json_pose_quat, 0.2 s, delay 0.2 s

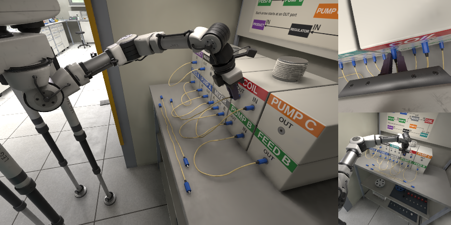R 884 203 182, 43 23 -87, 47 -88 -1, 14. Base. Camera 787 -355 454, -22 80 -56, 97 26 0
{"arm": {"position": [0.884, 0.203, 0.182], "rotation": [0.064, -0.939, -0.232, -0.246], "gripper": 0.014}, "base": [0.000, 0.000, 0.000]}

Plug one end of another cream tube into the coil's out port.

{"arm": {"position": [0.883, 0.203, 0.182], "rotation": [0.062, -0.936, -0.232, -0.256], "gripper": 0.029}}
